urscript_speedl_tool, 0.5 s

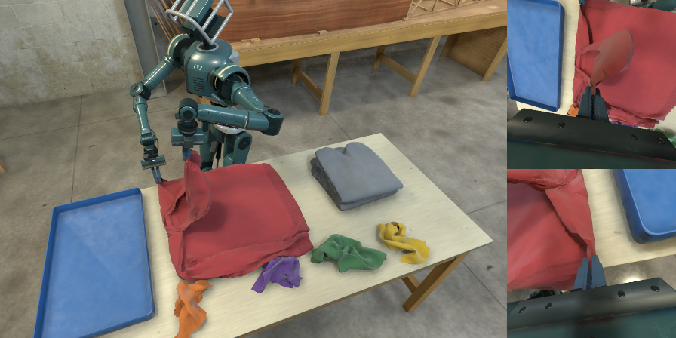R -469 1102 1038, 20 81 -55, -94 0 -34, 4. L -254 781 860, -17 98 -6, 94 18 29, 3. Base. Camera 1938, 0 70 71, 100 0 0

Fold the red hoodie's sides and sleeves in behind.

speedl(in_tool([-0.002, -0.021, -0.001, 0.00, 0.00, 0.00]), a=5) # right
rq_move(255) # right
speedl(in_tool([0.000, 0.000, 0.000, 0.00, 0.00, 0.00]), a=5) # left
rq_move(255) # left
set_base([0.022, -0.008, 0.006])
